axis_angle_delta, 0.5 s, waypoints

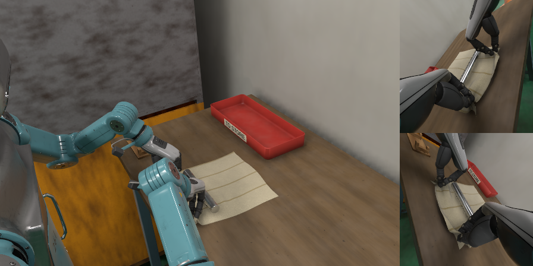R 454 27 895, 0 1 -100, 87 49 0, 0, tips 15 35 125, 22 47 125, 7 47 125. L 454 184 899, -1 0 -100, -86 51 1, 0, tips 13 -47 123, 22 -47 124, 3 -43 124. Base. Camera 224 -611 1547, 33 78 -52, 89 -44 -9

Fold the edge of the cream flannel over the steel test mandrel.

right position: 0.0 -0.1 -0.4; rotation: -0.44 -0.33 -0.83 0.7; thumb: 0.4 3.2 -1.4; index: -0.3 -1.9 -1.0; middle: -0.2 -1.0 -0.6
left position: 0.0 0.0 1.6; rotation: 0.50 -0.87 0.00 0.2; thumb: 0.4 -1.1 -0.5; index: -0.2 0.8 -0.4; middle: 0.1 0.0 -0.1
base: 0.0 0.1 0.0
